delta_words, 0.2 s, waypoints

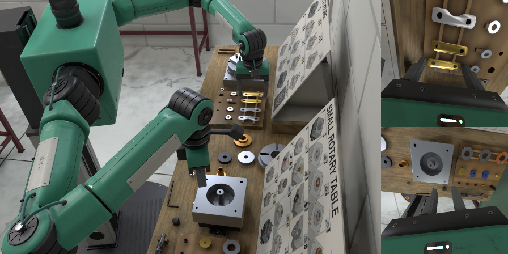R -58 702 601, 0 100 0, 7 0 -100, 30. L 124 870 1119, -1 100 0, -98 -1 22, 80. Base. Camera 906, -8 67 74, 99 12 0

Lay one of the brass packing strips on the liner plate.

R right 0 open 1 L down 2 tipaway 0 B500500500
